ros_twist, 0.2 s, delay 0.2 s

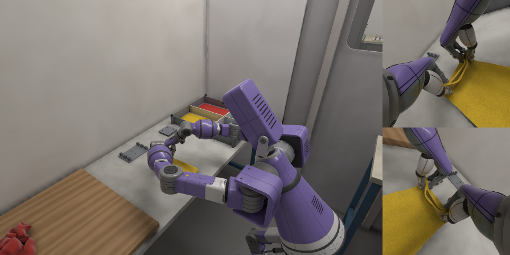R 695 -31 852, 0 1 -100, 91 42 0, 1, tips 18 36 126, 23 53 126, 4 51 125, -13 47 122. L 700 67 851, 0 -1 -100, -87 50 0, 2, tips 16 -34 126, 19 -51 126, 4 -52 126, -13 -48 121. Base. Camera -126 796 1760, 53 -67 -52, -79 -61 -2

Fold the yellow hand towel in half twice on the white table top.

right_twist: {linear: {x: 0.012, y: 0.001, z: -0.019}, angular: {x: 0.00, y: 0.00, z: 0.00}}
right_gripper: {position: 0.000}
right_thumb: {thumb_x: 0.000, thumb_y: 0.000, thumb_z: 0.000}
right_index: {index_x: 0.000, index_y: 0.000, index_z: 0.000}
right_middle: {middle_x: 0.000, middle_y: 0.000, middle_z: 0.000}
right_ring: {ring_x: 0.000, ring_y: 0.000, ring_z: 0.000}
left_twist: {linear: {x: 0.010, y: -0.001, z: -0.016}, angular: {x: 0.00, y: 0.00, z: 0.00}}
left_gripper: {position: 0.000}
left_thumb: {thumb_x: 0.000, thumb_y: 0.000, thumb_z: 0.000}
left_index: {index_x: 0.000, index_y: 0.000, index_z: 0.000}
left_middle: {middle_x: 0.000, middle_y: 0.000, middle_z: 0.000}
left_ring: {ring_x: 0.000, ring_y: 0.000, ring_z: 0.000}
cmd_vel: {linear: {x: 0.000, y: 0.000}, angular: {z: 0.00}}
